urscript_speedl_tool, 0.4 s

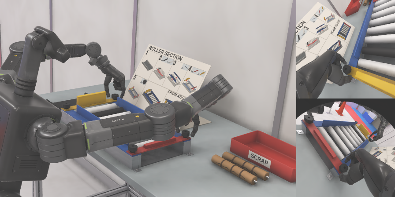R 180 698 1623, -1 100 0, -88 -1 48, 27, tips 15 18 124, 15 76 125, 6 44 74, -10 41 66, -21 39 60. L -106 700 1993, 0 100 0, -99 0 11, 26, tips 15 -18 124, 15 -76 126, 6 -43 74, -10 -40 66, -21 -39 60. Base. Camera 1598, 2 33 94, 100 -6 0

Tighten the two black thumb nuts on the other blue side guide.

speedl(in_tool([0.000, -0.001, 0.000, 0.00, 0.00, 0.00]), a=5) # right
rq_move(200) # right
set_thumb([0.000, 0.010, 0.000]) # right
set_index([0.001, -0.013, 0.000]) # right
set_middle([0.000, 0.000, 0.000]) # right
set_ring([0.000, 0.000, 0.000]) # right
set_little([0.000, 0.000, 0.000]) # right
speedl(in_tool([0.001, -0.002, 0.001, 0.00, 0.00, 0.00]), a=5) # left
rq_move(203) # left
set_thumb([0.001, -0.012, 0.000]) # left
set_index([0.000, 0.013, 0.000]) # left
set_middle([0.000, 0.000, 0.000]) # left
set_ring([0.000, 0.000, 0.000]) # left
set_little([0.000, 0.000, 0.000]) # left
set_base([0.000, 0.000, 0.000])
